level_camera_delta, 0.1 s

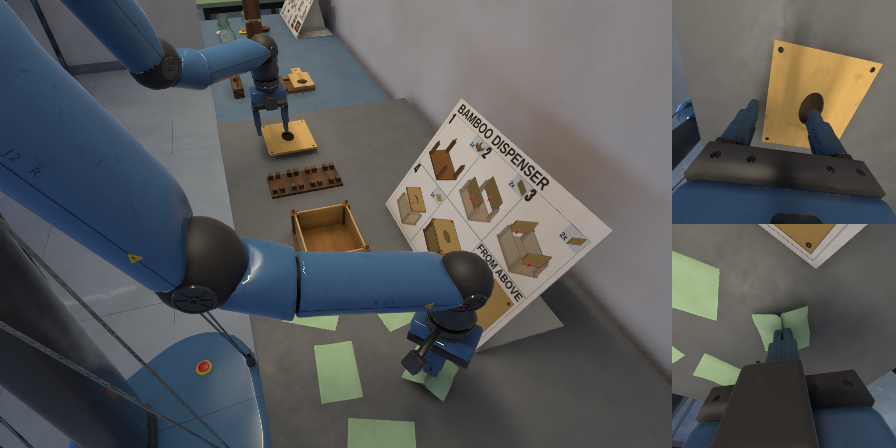R 162 626 318, 0 100 0, 85 0 -53, 2. L -186 602 1038, 0 100 0, 96 0 29, 68. Base. Camera 657, 0 69 72, 100 0 0

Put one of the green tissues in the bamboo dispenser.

R493460511500507501498 L500500500
